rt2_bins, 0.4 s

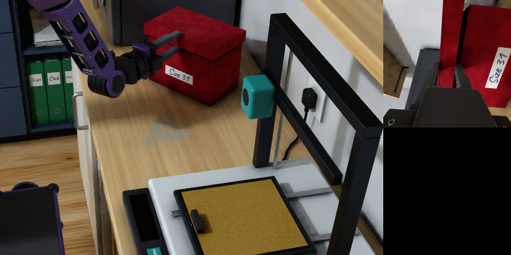R 627 115 156, 79 61 0, 1 0 -100, 29. Camera 285 -1220 880, 23 78 -58, 97 -26 4

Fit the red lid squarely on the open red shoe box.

0 130 129 120 130 128 128 255
